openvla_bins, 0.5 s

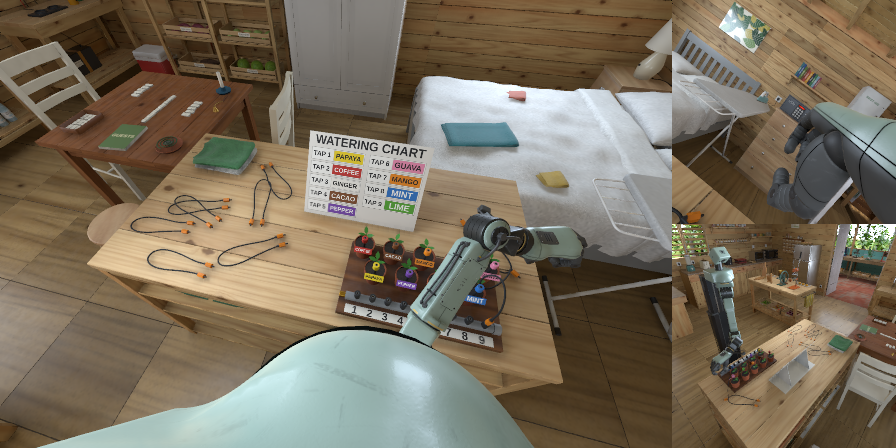R 550 86 687, 54 52 66, 84 -29 -46, 14, tips 23 33 129, 23 80 130, 8 52 89, -13 48 80. Base. Camera 1628, 0 -61 -79

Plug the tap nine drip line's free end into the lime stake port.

139 133 158 74 102 124 31 128 128 128 128 128 128 128 128 128 128 128 128 128 128 128
